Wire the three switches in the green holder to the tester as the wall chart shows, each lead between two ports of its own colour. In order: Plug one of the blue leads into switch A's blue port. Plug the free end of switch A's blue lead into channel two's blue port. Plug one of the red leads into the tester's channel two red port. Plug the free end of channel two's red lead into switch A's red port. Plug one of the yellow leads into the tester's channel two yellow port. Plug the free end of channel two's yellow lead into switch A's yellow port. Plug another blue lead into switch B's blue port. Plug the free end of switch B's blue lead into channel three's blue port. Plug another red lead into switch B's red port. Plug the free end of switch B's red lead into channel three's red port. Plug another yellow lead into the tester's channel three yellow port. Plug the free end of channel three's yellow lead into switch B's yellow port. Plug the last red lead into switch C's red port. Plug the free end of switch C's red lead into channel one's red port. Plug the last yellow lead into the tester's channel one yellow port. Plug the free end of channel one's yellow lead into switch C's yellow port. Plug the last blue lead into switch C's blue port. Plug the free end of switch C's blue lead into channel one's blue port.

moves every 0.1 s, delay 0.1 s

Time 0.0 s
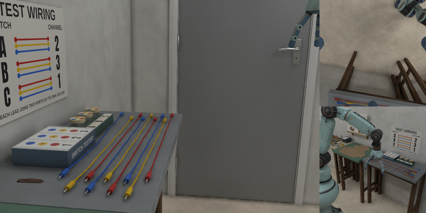C512 R623506508500600501459500409142t500418647i571541647m429541647e650406434

hold
B503499501
B510497505
B520494510
B530491514
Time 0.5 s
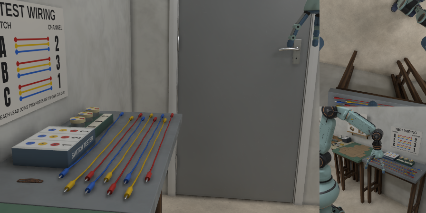C512 R620506509500600501460501408142t500418647i571541647m429541647e649407435

B540489518
B548487522
B554485526
B558483528
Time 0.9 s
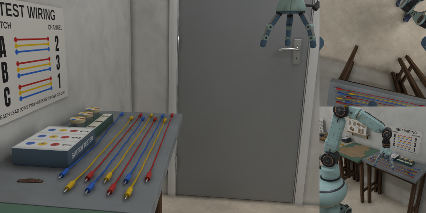C512 R600506519500600501465501406142t500418647i571541647m429541647e634406445

B563482530
B566482531
B565483530
B564483530
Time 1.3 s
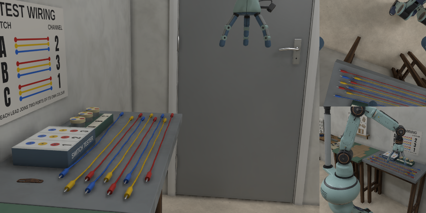C512 R568506531500600501474501404142t500418647i571541647m429541647e610406460

B561483529
B556484527
B551485524
B543488520
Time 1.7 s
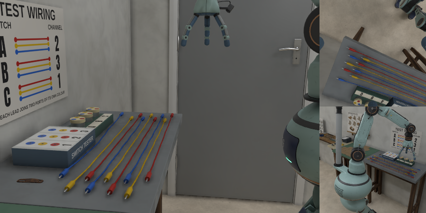C512 R537506539500600501482501402142t500418647i571541647m429541647e585406473

B535490517
B526493513
B515496507
hold
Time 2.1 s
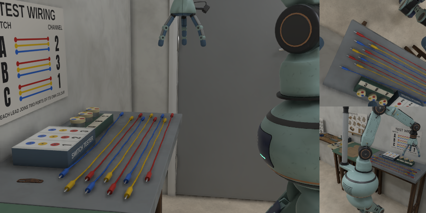C512 R520506543500600500487500401142t500418647i571541647m429541647e569406479

hold
hold
hold
hold
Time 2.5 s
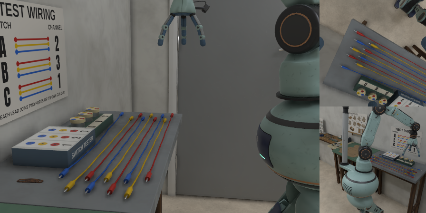C512 R521506542500600501487501401142t500418647i571541647m429541647e568407479

hold
hold
R499501500t500501500i499500500m501500500
R493508499t500512500i490494500m510494500
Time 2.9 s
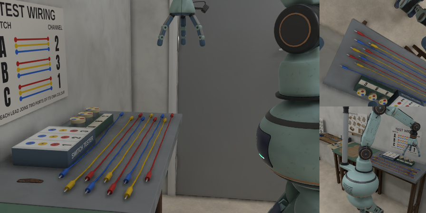C512 R520506543500600501487501401142t500418647i571541647m429541647e568406479

R486516497
R478524496501500500500t500511499i491495499m509495499
R470531495t500507499i491495499m509495499
R464540494501500500500t500506500i490495500m510495500
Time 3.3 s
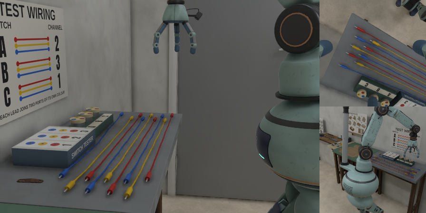C512 R513514541500600501487501401122t500431647i560534647m440534647e564408482

R462546494502500500500t500505500i490494500m510494500
R463551492t500506500i489494500m511494500
R466553491t500507500i490494500m510494500
R472555492501501501500t500508500i490494500m510494500
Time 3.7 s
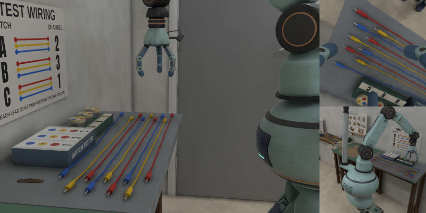C512 R497534538501600503487503401098t500439646i547528647m453528647e550417490

R477554494502501501500t500508500i490494500m510494500
R482551496t500508500i490494500m510494500
R487542498t500509500i490494500m510494500
R492531499t500510500i490494500m510494500
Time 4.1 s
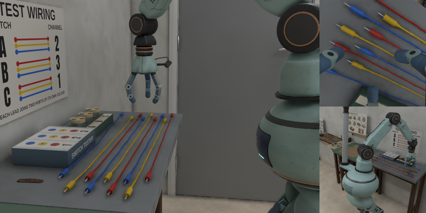C512 R488557536501600504486505401073t500449646i536521647m464521647e535429496

R496521500t500512500i490494500m510494500
R498511501t500512500i489494500m511494500
Rt500512500i489494500m511494500
Rt500512500i489494500m511494500
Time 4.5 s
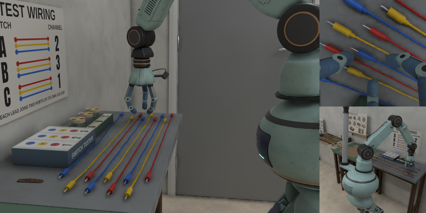C512 R486565536501600505486505401046t500463647i524514647m476514647e530436499

Rt500512500i490494500m510494500
Rt500512500i495497500m505497500
Rt500512500i496497500m504497500
Rt500498501i497498500m503498500
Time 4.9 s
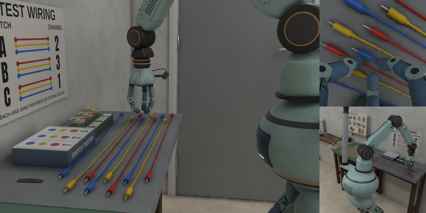C512 R486564536500600505486505401021t500477647i514508647m486508647e530436499

Rt500494500
Rt500495499
Rt500494499
Rt500492500
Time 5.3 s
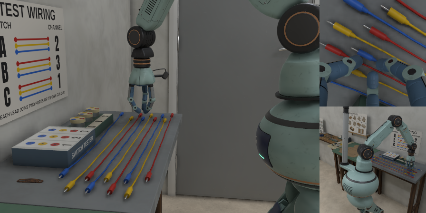C512 R486564536500600505486505401019t500475646i512507647m488507647e530436499

Rt500491501
Rt500491500
Rt500493500
hold
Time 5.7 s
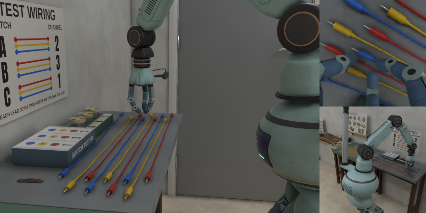C512 R486564536500600505486505401026t500464647i512507647m488507647e530436499

hold
Rt500499500
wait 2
R499508500
R497516500500499500500
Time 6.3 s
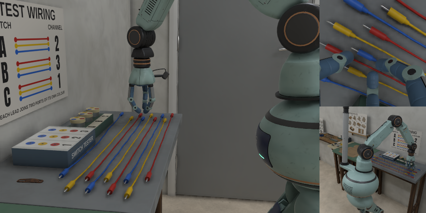C512 R486565536500600505486505401028t500461647i512507647m488507647e530436499

R497518500
R498514499
R499508499
R500504500
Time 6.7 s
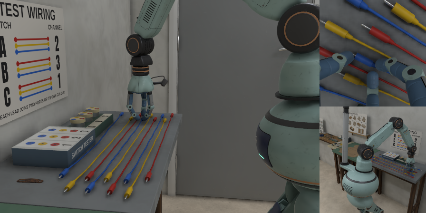C512 R485571536501600505487505401028t500461647i512507647m488507647e527440501

R500502501
hold
Rt500501500
Rt500502499
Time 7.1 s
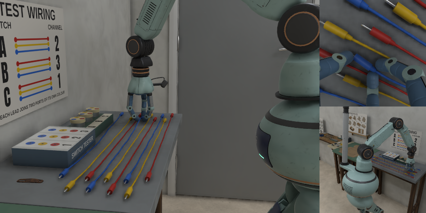C512 R485572537500600505487505401028t500460647i512507647m488507647e527441501

Ri496498500m504498500
Rt500503499
Rm504498500
Rt500501500i497498499
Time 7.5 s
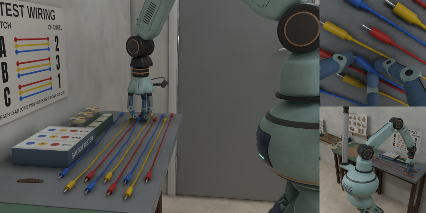C512 R485572536500600505487505401023t500462646i509505647m491505647e527441501

Rt500499501i495497498m504498498
Rt500498501i494496497m506497497
Rt500497502i493496497m508496496
Rt500498501i493497497m508497496
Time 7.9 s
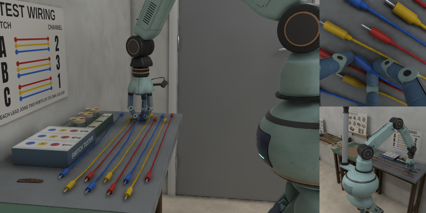C512 R485572536500600505487505401022t500461647i508503647m492504647e527441501

Ri492498496m508498496
Rt500502499i492500496m508499496
Rt500504498i498501499m501501500
Rt500504498i500501500m499502501
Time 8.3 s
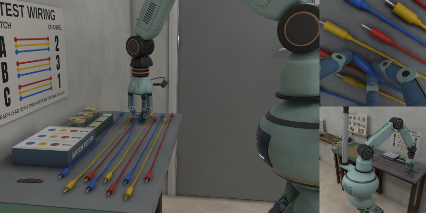C512 R485572536500600505487505401019t500459647i506503646m495502645e527441501

Rt500504498i501501501m499501501
Rt500502499i500501500m499501500
Rt500499501
R501499499507500499500t500497501
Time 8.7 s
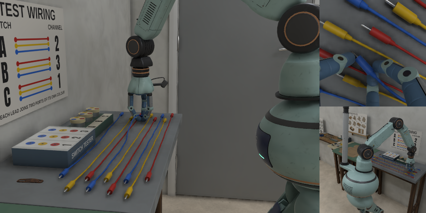C512 R485572536500600505487505401019t500463645i507504647m493504647e527441501

R502499498517500497500
R501498497524500496500
R499497497526500497500
R498497498526500497500
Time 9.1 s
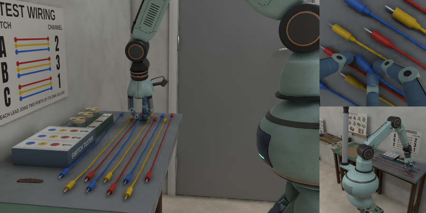C512 R486571536505595530488530405021t500461646i507504647m493504646e525439495

R499498499528500496500
R499498499532500496500
R497498498533500496500
R498500498533500496500
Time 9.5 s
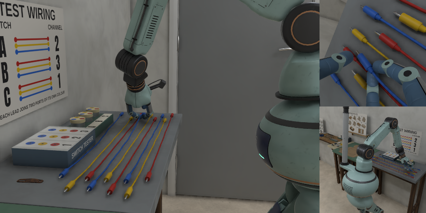C512 R486570537509575566490566426022t500460646i507504647m493504646e518444485

R499500498526499497500
R499500499513499499500
hold
hold
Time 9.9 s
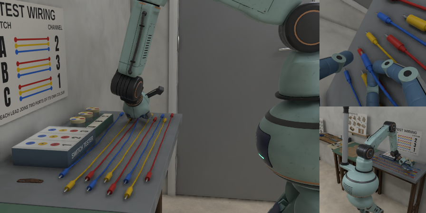C512 R485569537511553584493585447022t500460646i507504647m493504646e509455477

hold
Rt500506500
Rt500510503
Rt500510503
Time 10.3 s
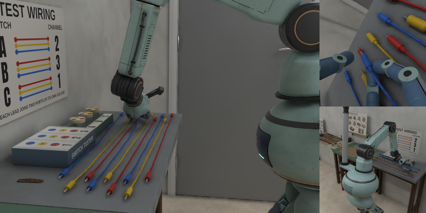C512 R485569537511553584493585448020t500463646i507504647m493504646e509455477

Rt500511502
Rt500516499
Rt500515498
hold
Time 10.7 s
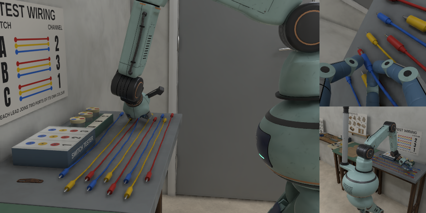C512 R485569537511553584493585448009t500479648i507504647m493504646e509455477

Rt500507498i500499500m501500500
Rt500508497
Rt500509495i499497499m502498500
Ri498495499m502496500
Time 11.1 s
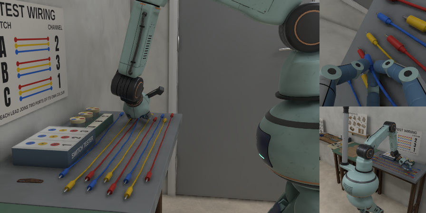C512 R485569537511553584493585448006t500486647i508505647m492505647e509455477

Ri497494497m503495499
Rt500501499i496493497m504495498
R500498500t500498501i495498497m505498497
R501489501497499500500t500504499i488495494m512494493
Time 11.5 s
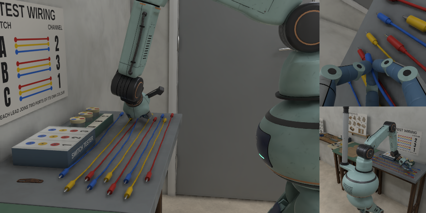C512 R485569537511553584493585448002t500489645i508503647m493503648e509455477

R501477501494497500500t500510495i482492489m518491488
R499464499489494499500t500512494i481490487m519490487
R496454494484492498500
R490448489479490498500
